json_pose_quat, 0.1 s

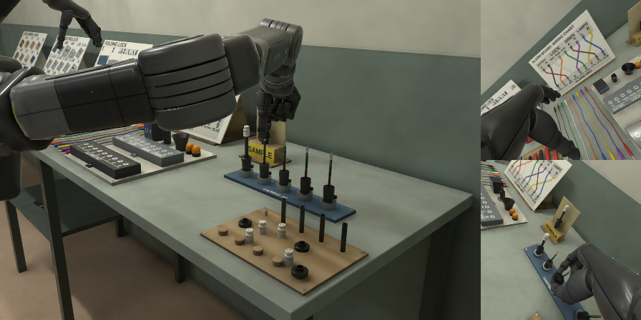R 528 -305 956, -8 15 -99, 87 50 0, 11, tips 15 28 124, 16 64 126, 6 45 63, -10 42 56, -22 42 51. L 439 361 1103, 0 0 -100, -100 0 0, 96, tips 15 12 123, 21 -106 124, 4 -106 125, -13 -107 122, -28 -104 102. Base. Camera -113 -926 1197, 64 70 -32, 74 -68 0
{"right": {"position": [0.528, -0.305, 0.956], "rotation": [0.073, -0.499, -0.862, -0.044], "gripper": 0.011, "thumb": [0.015, 0.028, 0.124], "index": [0.016, 0.064, 0.126], "middle": [0.006, 0.045, 0.063], "ring": [-0.010, 0.042, 0.056], "little": [-0.022, 0.042, 0.051]}, "left": {"position": [0.439, 0.361, 1.103], "rotation": [0.000, 0.707, -0.707, -0.002], "gripper": 0.096, "thumb": [0.015, 0.012, 0.123], "index": [0.021, -0.106, 0.124], "middle": [0.004, -0.106, 0.125], "ring": [-0.013, -0.107, 0.122], "little": [-0.028, -0.104, 0.102]}, "base": [0.000, 0.000, 0.000]}

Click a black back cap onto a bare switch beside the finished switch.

{"right": {"position": [0.558, -0.275, 0.966], "rotation": [0.074, -0.488, -0.869, -0.042], "gripper": 0.000, "thumb": [0.016, 0.041, 0.121], "index": [0.017, 0.053, 0.122], "ring": [-0.011, 0.042, 0.056], "little": [-0.021, 0.042, 0.050]}, "left": {"position": [0.439, 0.361, 1.104], "rotation": [0.000, 0.707, -0.707, -0.001]}}
